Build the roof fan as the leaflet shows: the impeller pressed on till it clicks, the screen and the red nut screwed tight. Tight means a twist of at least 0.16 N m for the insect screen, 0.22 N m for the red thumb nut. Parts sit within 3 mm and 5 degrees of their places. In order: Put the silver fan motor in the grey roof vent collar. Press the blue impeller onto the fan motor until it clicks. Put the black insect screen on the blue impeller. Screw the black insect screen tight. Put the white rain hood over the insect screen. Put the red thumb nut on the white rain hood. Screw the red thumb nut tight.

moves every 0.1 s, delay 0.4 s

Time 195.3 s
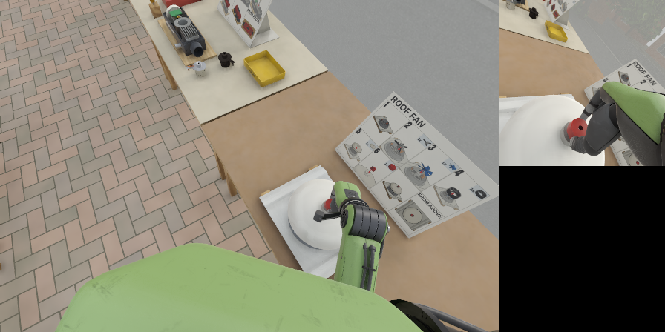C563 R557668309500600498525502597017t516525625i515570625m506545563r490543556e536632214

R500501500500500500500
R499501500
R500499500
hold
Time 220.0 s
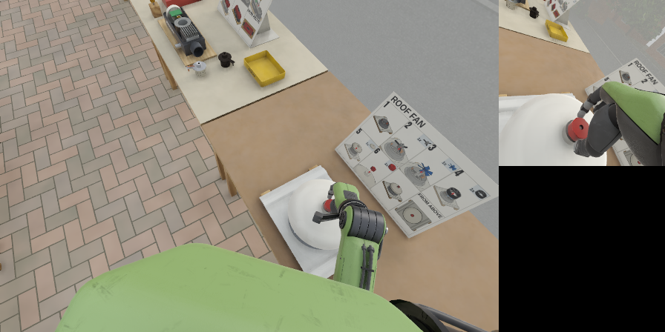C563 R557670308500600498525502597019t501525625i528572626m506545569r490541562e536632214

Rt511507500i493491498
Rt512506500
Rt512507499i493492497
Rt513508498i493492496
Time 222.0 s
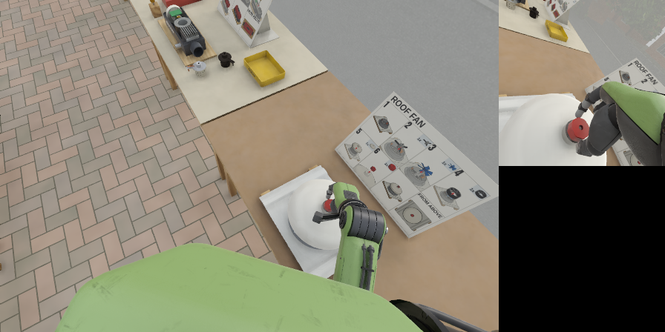C563 R557670308500600498525502597016t498526625i532570626m506545569r490541562e536632214

Ri494491497
Rt512507499i493492497
Rt512507499i492492497
Rt513508498i491492497
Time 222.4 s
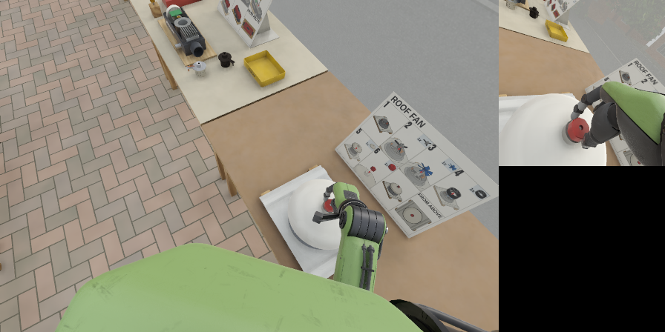C563 R557670308500600498525502597005t498534624i532563625m506545569r490541562e536632214

Rt514509497i492491497
Rt514510496i492490496
Rt513512496i493489497
Rt512513496i495488497
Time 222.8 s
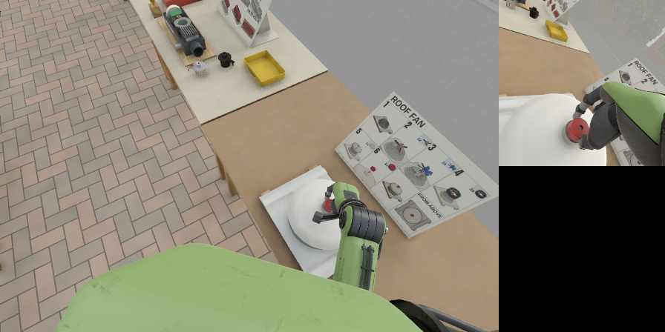C563 R557670308500600498524502597010t502531625i527566626m506545569r490541562e536632214

Rt506500500i496501500
Rt504497500i498503500
Rt502495500i499505500
Rt498496500i501503500
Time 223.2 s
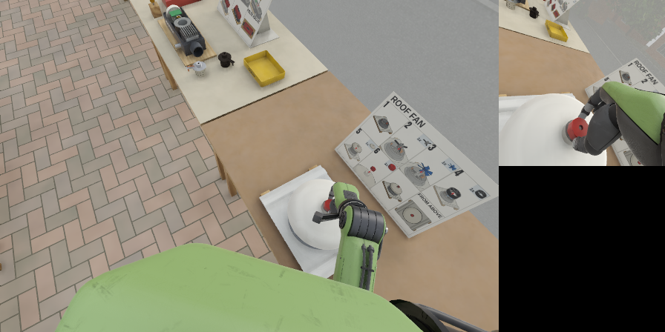C563 R557670308500600498524502597016t514526625i516570625m506545569r490541562e536632214

Rt490499500i509501500
Rt482504500i516496500
Rt481509500i518492500
Rt488510499i511491499
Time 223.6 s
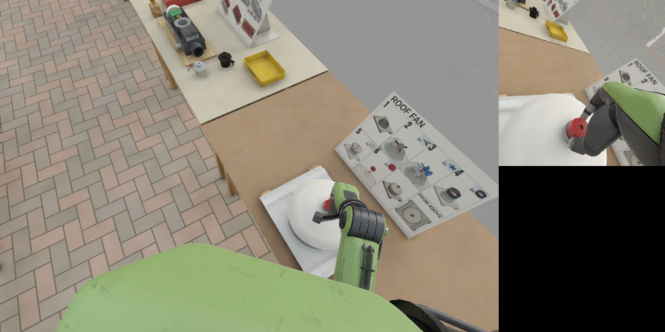C563 R557670308500600498525502597023t517522625i514575626m506545569r490541562e536632214

Rt499512500i502489499
Rt508513500i495488498
Rt510513499i492487497
Rt511508500i493491498
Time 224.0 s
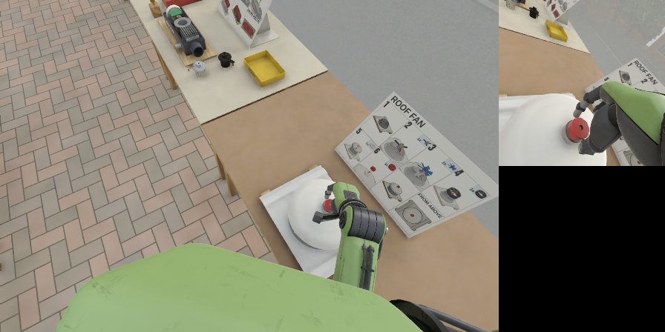C563 R557670308500600498525502597013t496529624i533568626m506545569r490541562e536632214

Rt511507499
Rt512507499i493492497
Rt513508498i492492497
Rt514508497i491492496
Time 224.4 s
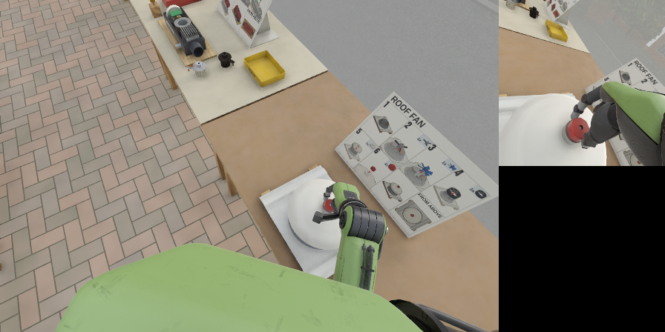C563 R557670308500600498525502597006t498534625i531564626m506545569r490541562e536632214

Rt514510496i491491496
Rt513511496i492489496
Rt512513496
Ri497488498
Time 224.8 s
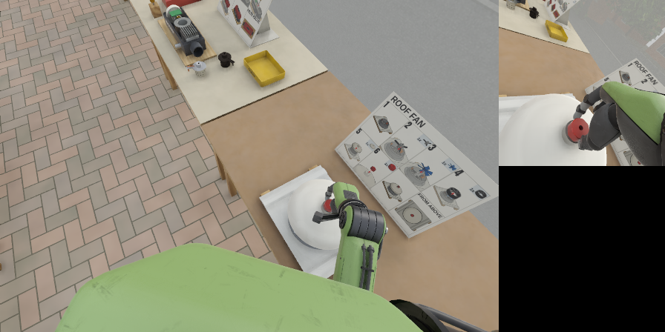C563 R557670308500600498524502597012t505529625i525568626m506545569r490541562e536632214

Rt504499500i498502501
Rt502496500i498505501
Rt500495500
Rt493497500i506502500
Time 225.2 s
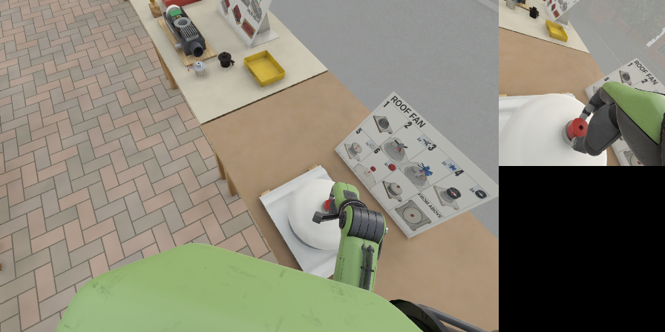C563 R557670308500600498524502597016t515526624i515570625m506545569r490541562e536632214

Rt485502500i514498499
Rt481507500i519493499
Rt485510499i514491499
Rt495510499i506491499
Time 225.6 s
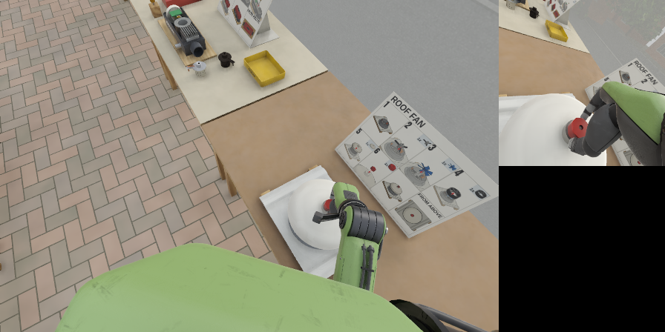C563 R557670308500600498525502597022t516523624i514575626m506545569r490541562e536632214

Rt505512500i497489499
Rt510513500i493487498
Rt511508500i493490498
Ri494491497
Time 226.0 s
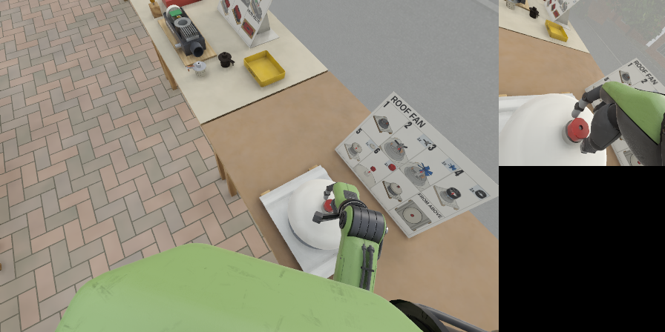C563 R557670308500600498525502597009t496531624i534566625m506545569r490541562e536632214

Rt512507499i493492497
Rt512508498i492492496
Rt513508498i491492497
Rt514509497i491491497
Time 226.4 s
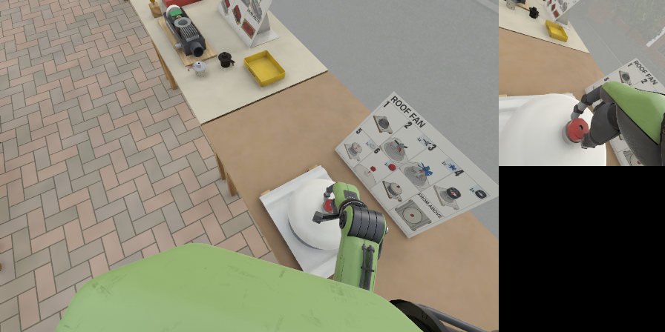C563 R557670309500600498525502597007t499533625i531564626m506545569r490541562e536632214

Rt514511497i492490497
Rt513512496i493489497
Rt511513496
Rt505500499i496501500
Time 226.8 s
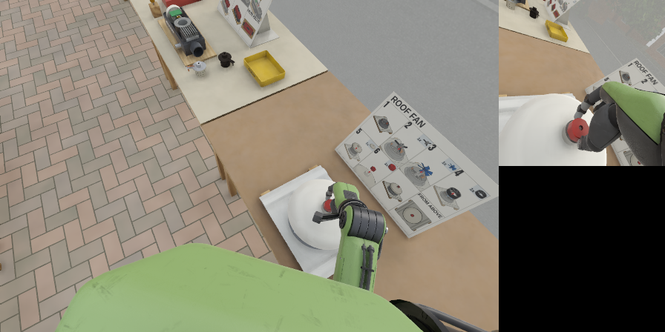C563 R557670308500600498524502597013t506528625i523568626m506545569r490541562e536632214

Rt502497500i498504500
Rt502496500i499505500
Rt497497500i503503500
Rt488500500i511500500
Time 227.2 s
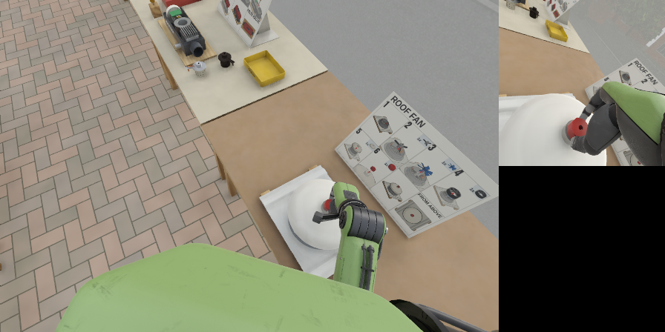C563 R557670308500600498524502597017t516526625i515571625m506545569r490541562e536632214

Rt481505500i517495500
Rt481509500i517492500
Rt490510499i509491499
Rt501512499i500489498
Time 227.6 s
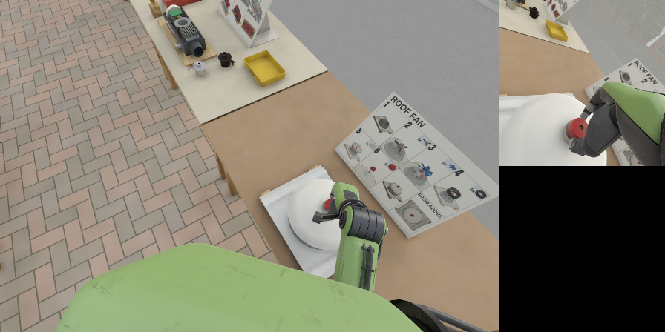C563 R557670308500600498525502597022t513522625i518575626m506545569r490541562e536632214

Rt509513499i493487497
Rt510512499i493488497
Rt511507500i493491498
R500500500t512506500
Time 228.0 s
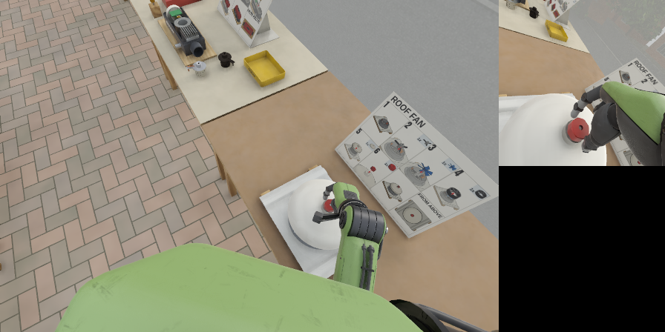C563 R557670308500600498525502597007t496533624i533565625m506545569r490541562e536632214

Rt513506499i492492497
Rt514507498i492492497
Rt514508497i491491496
Rt514510497i492490497
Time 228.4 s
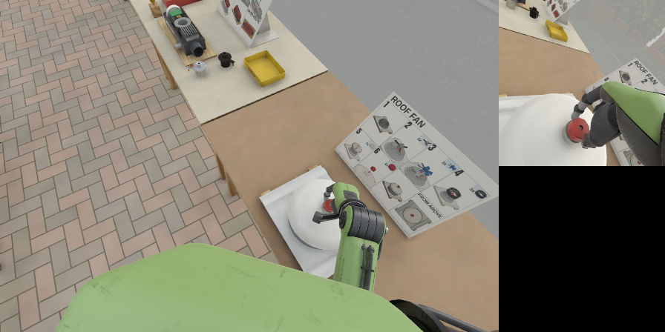C563 R557670308500600498524502597007t499533624i530565625m506545569r490541562e536632214

Rt513512497i492489497
Rt512513496
hold
Rt504498499i499502500
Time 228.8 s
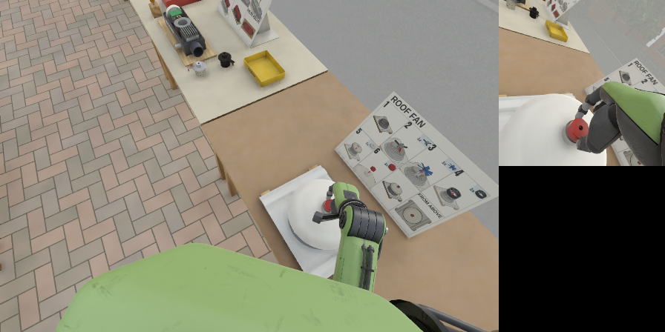C563 R557670308500600498524502597015t508527624i521569625m506545569r490541562e536632214

Rt502495500i499505500
Rt499496500i500505500
Rt491498500i507502500
Rt483503500i515497500
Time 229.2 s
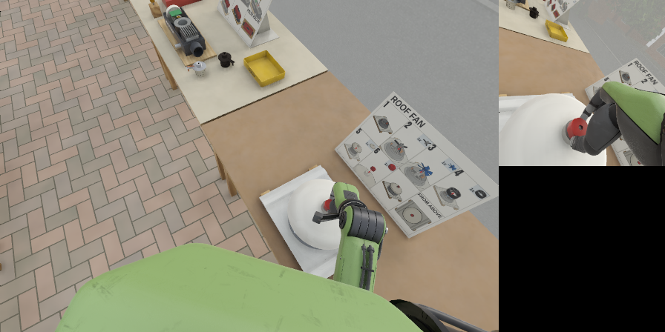C563 R557670308500600498524502597017t516526624i514571625m506545569r490541562e536632214

Rt481508500i519492500
Rt487510500i513491500
Rt497511500i503490499
Rt506513499i495488498
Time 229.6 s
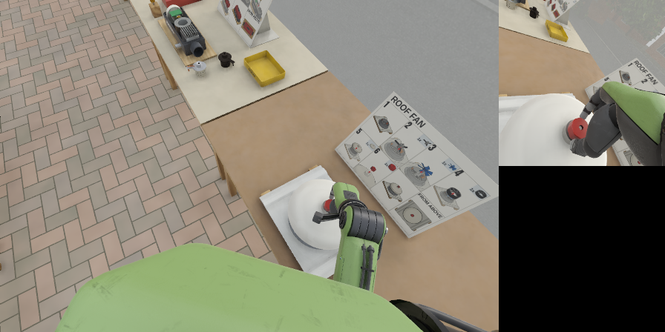C563 R557670308500600498525502597022t508523624i522574626m506545569r490541562e536632214

Rt510513499i492487497
Rt512508500i494491498
Ri494491497
Rt512507499i493492497
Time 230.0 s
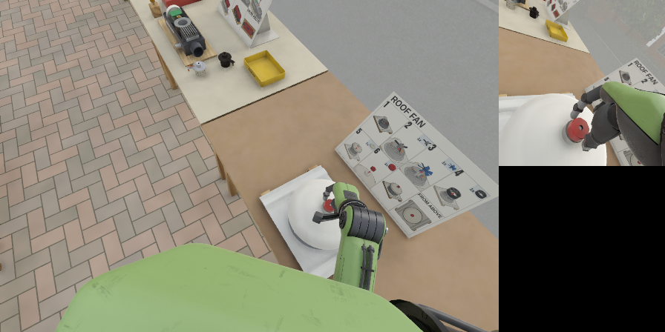C563 R557670308500600498525502597006t497534624i533564625m506545569r490541562e536632214

Rt513507498i492492497
Rt514508497i491491496
Rt514509497i491490497
Rt513511497i492489497
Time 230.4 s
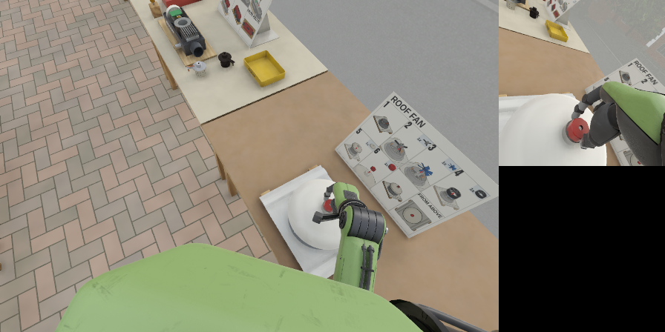C563 R557670308500600498524502597008t500532625i530565626m506545569r490541562e536632214

Rt512513496i494488497
Rt510514496i497488497
Rt504499499i497501500
Rt503496500i499504500
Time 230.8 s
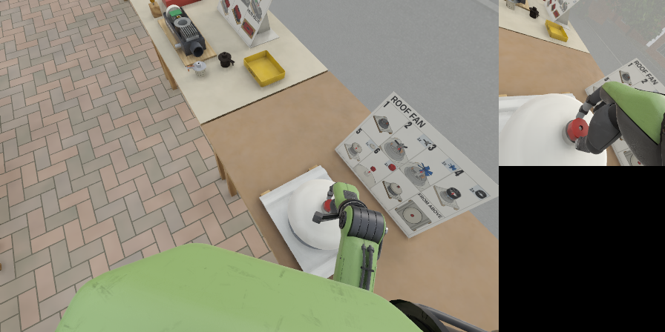C563 R557670308500600498524502597015t510527625i519570626m506545569r490541562e536632214

Rt501496500i499505500
Rt495497500i504503500
Rt486501500i512499500
Rt481506500i518494500
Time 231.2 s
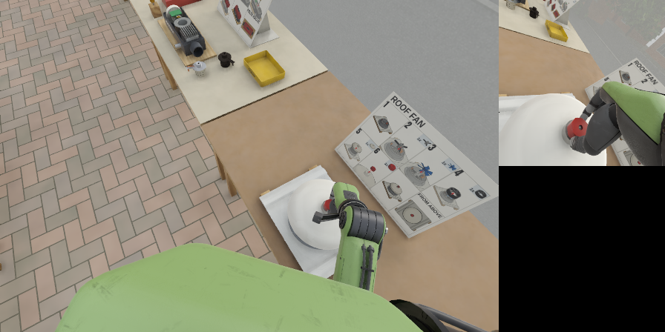C563 R557670308500600498524502597019t516525624i514572626m506545569r490541562e536632214

Rt483509499i516491499
Rt493510499i508491499
Rt503512499i498489498
Rt510513500i493487498
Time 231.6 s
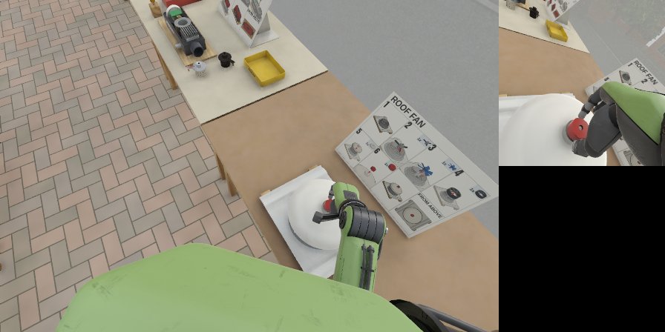C563 R557670308500600498525502597020t504524625i526573626m506545569r490541562e536632214

R500501500t511508500i493490498
Rt511507500
Rt511507499i493492497
Rt512508499i492492497
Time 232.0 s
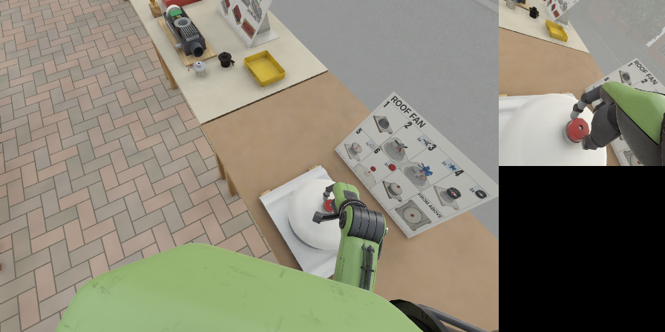C563 R557670308500600498525502597005t498534624i532563625m506545569r490541562e536632214

Rt513508498i491492497
Rt514509497i491491497
Rt514510496i492490496
Rt513512496i493489496
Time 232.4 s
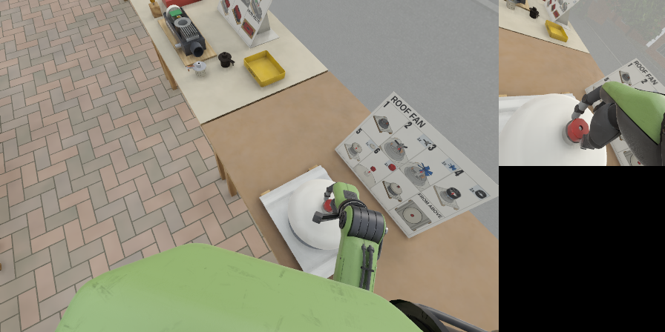C563 R557670309500600498524502597009t501531625i529565626m506545569r490541562e536632214

Rt511513496i495488497
Rt505500500i496501500
Rt503497500i498503501
Rt502495500i499505500
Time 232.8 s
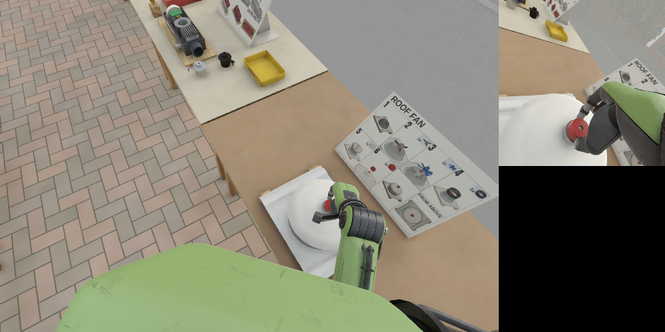C563 R557670308500600498524502597016t511526624i518570625m506545569r490541562e536632214

Rt499496500i502503500
Rt490499500i509501500
Rt482504500i516496500
Rt481509500i518492500
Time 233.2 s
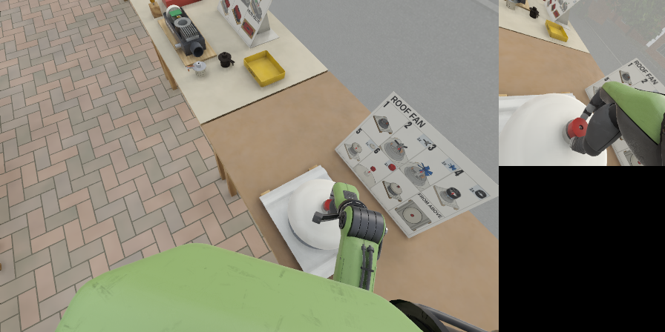C563 R557670308500600498525502597020t517524624i514574626m506545569r490541562e536632214

Rt488510499i511490499
Rt499512500i502489499
Rt507513499i494488497
Rt510513499i492488497
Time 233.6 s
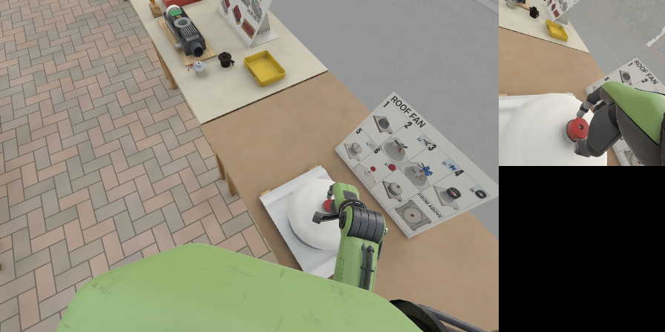C563 R557670308500600498525502597018t500525625i530572626m506545569r490541562e536632214

Rt511508500i493491498
Rt511507500
Rt512507499i493491497
Rt513508498i492491497
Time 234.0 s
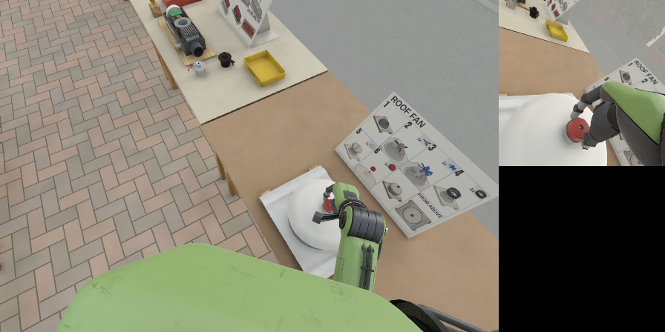C563 R557670308500600498525502597006t498533624i532564625m506545569r490541562e536632214

Rt513509497i491491496
Rt514510496i491491496
Rt513512496i492489496
Rt512513496i494488497
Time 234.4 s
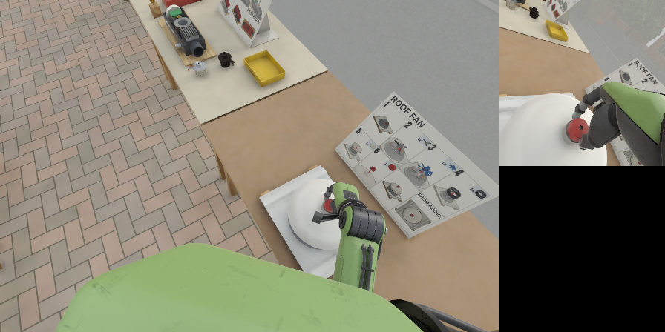C563 R557670308500600498524502597010t502531625i529566626m506545569r490541562e536632214

hold
Rt504499499i498502500
Rt502495499i499505500
Rt500495500
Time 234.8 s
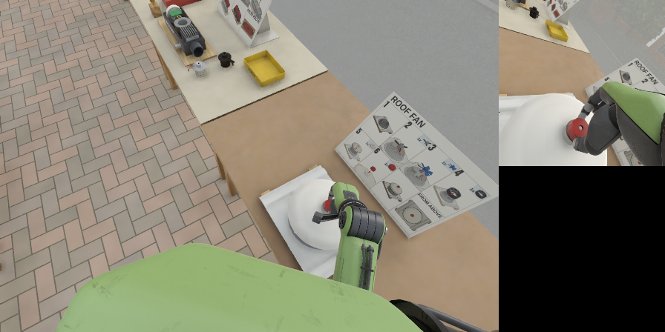C563 R557670308500600498524502597016t513526625i516570625m506545569r490541562e536632214

Rt493497500i506502500
Rt485502500i514498500
Rt481508500i519493500
Rt485510500i515491500
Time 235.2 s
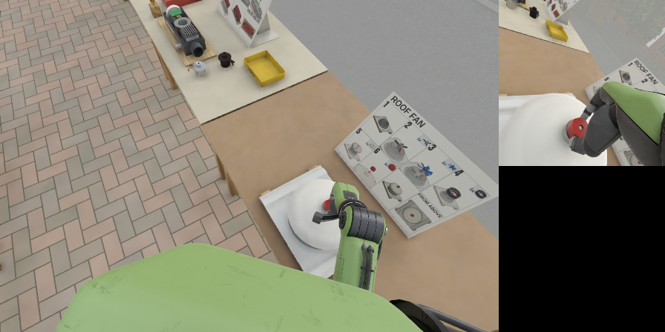C563 R557670308500600498525502597022t517523624i514575625m506545569r490541562e536632214

Rt494511500i505490499
Rt504512499i496488498
Rt510513499i492487497
Rt512508500i494490498
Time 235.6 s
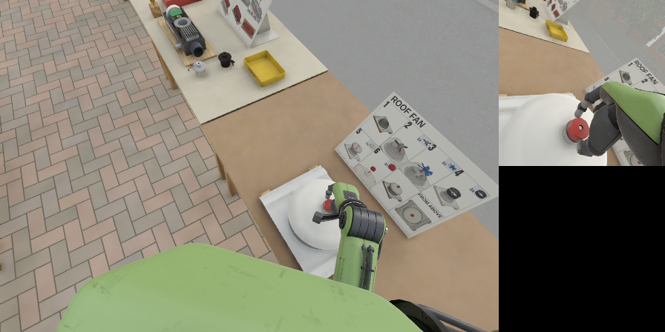C563 R557670308500600498525502597017t500526624i530571626m506545569r490541562e536632214

Ri494491498
Rt512507499i493492497
Rt512507498i492492497
Rt513508497i491492496
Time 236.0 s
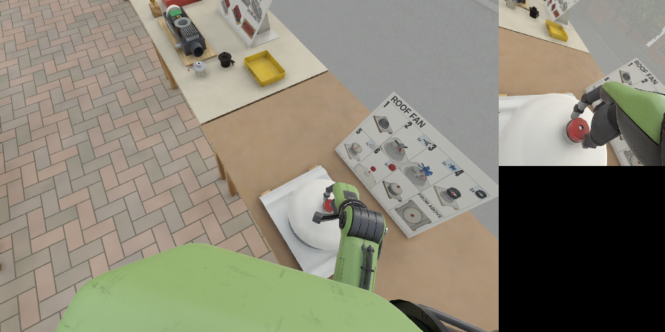C563 R557670308500600498525502597005t498534624i531564625m506545569r490541562e536632214

Rt514509497i491491497
Rt514511497i492490497
Rt513512496i493489497
hold
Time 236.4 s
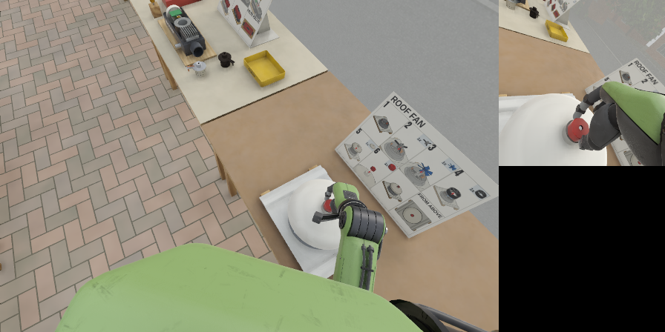C563 R557670308500600498524502597012t503529624i526567626m506545569r490541562e536632214

Rt505500500i497501500
Rt503497500i499504500
Rt502496500i499505500
Rt497497500i503503500
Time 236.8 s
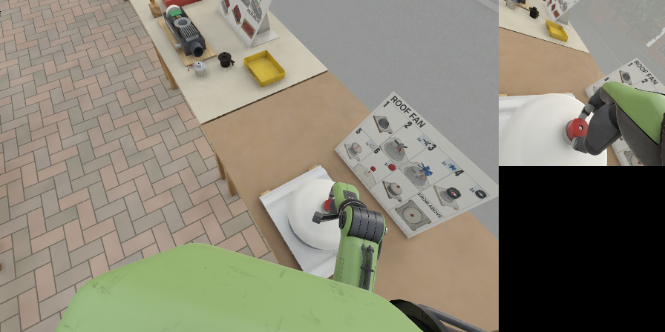C563 R557670308500600498524502597016t515526624i515570625m506545569r490541562e536632214

Rt488500500i511500500
Rt481505500i517495500
Rt482509500i517491500
Rt490510499i509491499
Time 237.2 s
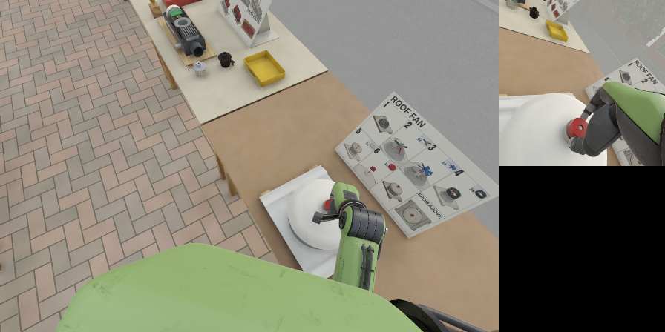C563 R557670308500600498525502597022t516523624i515575625m506545569r490541562e536632214

Rt501511500i500489499
Rt508513499i493487497
Rt510512499i493488497
Rt511508500i494491498
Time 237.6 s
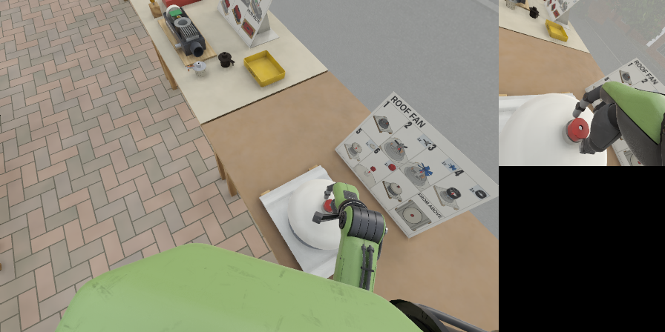C563 R557670308500600498525502597011t496530624i534567625m506545569r490541562e536632214

Rt511507499i493491497
Rt513506499i492492497
Rt513507498i491492497
Rt514509497i491491496
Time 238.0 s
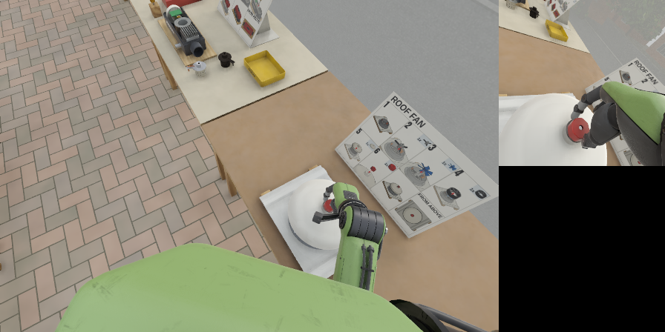C563 R557670308500600498525502597005t498534624i532564625m506545569r490541562e536632214

Rt514510497i492490497
Rt513512496i493489497
Rt512513496i495488497
hold
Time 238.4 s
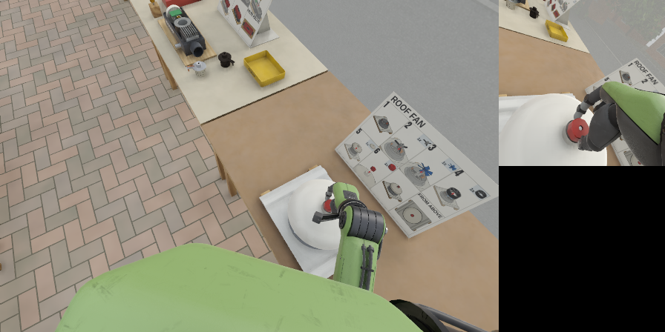C563 R557670308500600498524502597013t505528625i524568626m506545569r490541562e536632214

Rt504498500i498502500
Rt502495500i499505500
Rt499496500i500505500
Rt491498500i507502500
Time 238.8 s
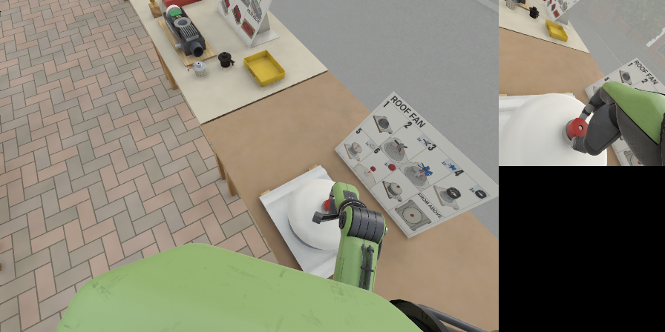C563 R557670308500600498524502597016t516526625i515570625m506545569r490541562e536632214

Rt483503500i515497500
Rt480508500i518492500
Rt487510499i513491499
Rt497511499i503490499
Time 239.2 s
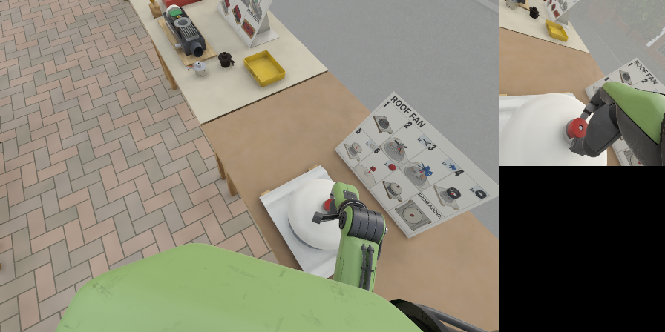C563 R557670308500600498525502597023t514522625i516575625m506545569r490541562e536632214

Rt507512499i496488498
Rt510513499i493487497
Rt511508500i494491498
Rt511507500i493492498
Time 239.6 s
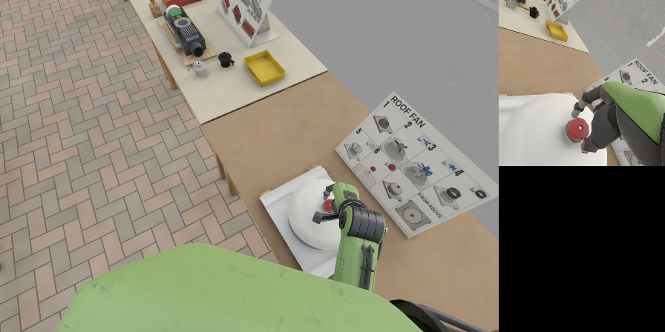C563 R557670308500600498525502597009t496532624i534566625m506545569r490541562e536632214

Rt512507499i492492497
Rt513507498i492492497
Rt513508497i491491496
Rt514509497i491491497
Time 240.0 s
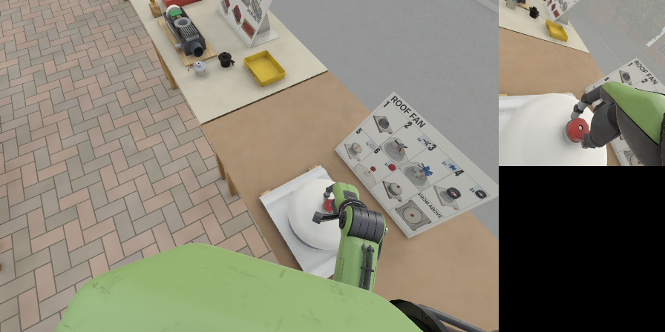C563 R557670308500600498525502597006t499533624i531564625m506545569r490541562e536632214

Rt514511497i492490497
Rt512513496i494488497
Rt510514496
Rt504499500i497501500
